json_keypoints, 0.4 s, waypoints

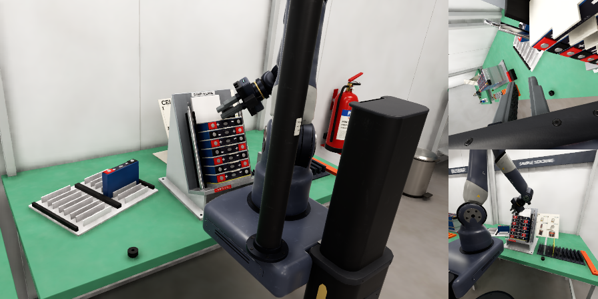R 393 -52 350, 44 69 -58, -12 -59 -80, 18. Base. Camera -484 636 704, 71 -58 -40, -60 -80 8
{"arm": {"points": [340.2, -134.4, 419.9, 395.3, -40.7, 365.6, 390.6, -63.3, 335.3]}, "base": [0.0, 0.0, 0.000]}

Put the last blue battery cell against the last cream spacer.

{"arm": {"points": [366.3, -95.5, 439.1, 400.7, 1.9, 374.1, 404.6, -30.5, 343.0]}, "base": [0.0, -0.8, 0.000]}
